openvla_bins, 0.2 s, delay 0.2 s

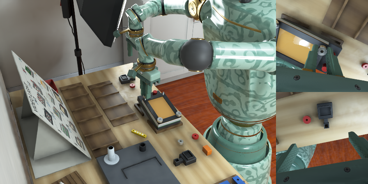R -10 -149 1461, 0 83 56, -44 -51 74, 110. L 30 7 1260, -1 82 58, -61 -46 65, 19. Base. Camera 825, -1 -82 -57

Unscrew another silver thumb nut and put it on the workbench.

128 128 128 128 128 128 255 127 124 127 131 127 129 24 128 128 128
